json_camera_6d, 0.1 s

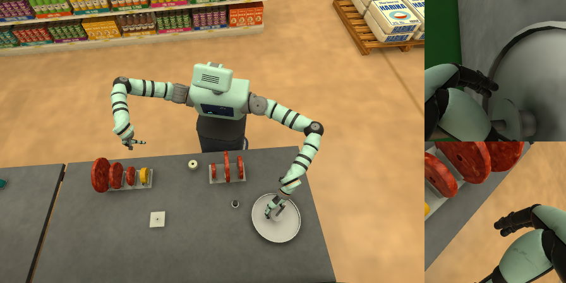R -395 13 1183, 46 25 85, -89 13 44, 81, tips 13 -10 103, 20 89 104, 6 89 105. L 318 359 1150, 25 78 57, 89 -41 18, 75, tips 13 4 104, 20 -83 106, 6 -83 105. Base. Camera 2051, -6 -51 -86
{"right": {"position": [-0.395, 0.013, 1.183], "rotation": [-0.001, 0.960, -0.281, -0.889, 0.128, 0.440], "gripper": 0.081, "thumb": [0.013, -0.010, 0.103], "index": [0.020, 0.089, 0.104], "middle": [0.006, 0.089, 0.105]}, "left": {"position": [0.318, 0.359, 1.150], "rotation": [-0.376, -0.469, 0.799, 0.893, -0.413, 0.177], "gripper": 0.075, "thumb": [0.013, 0.004, 0.104], "index": [0.020, -0.083, 0.106], "middle": [0.006, -0.083, 0.105]}, "base": [0.000, 0.000, 0.000]}

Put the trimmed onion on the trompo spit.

{"right": {"position": [-0.347, 0.023, 1.199], "rotation": [-0.232, 0.941, -0.247, -0.848, -0.071, 0.525], "gripper": 0.081, "thumb": [0.013, -0.006, 0.104], "index": [0.020, 0.085, 0.105], "middle": [0.006, 0.087, 0.105]}, "left": {"position": [0.308, 0.329, 1.142], "rotation": [-0.383, -0.467, 0.797, 0.884, -0.436, 0.168], "gripper": 0.075, "thumb": [0.012, 0.005, 0.105], "index": [0.019, -0.083, 0.106], "middle": [0.005, -0.083, 0.105]}, "base": [0.000, 0.000, 0.000]}
